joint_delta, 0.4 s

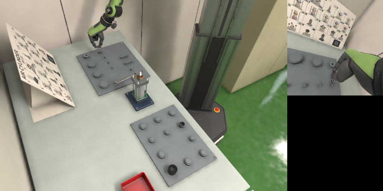R joints -62 67 75 -24 137, 100 -674 79, 3 1 -100, 20 -98 0, 0, tips 15 35 125, 16 55 126, 7 44 65, -10 42 57. Torso joints 931. Base. Camera 1085 -334 881, -64 -5 -77, -11 99 3

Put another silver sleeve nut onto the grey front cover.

R503497498501496499t500509498i501492498m500500500r500500500 T514 B500500500
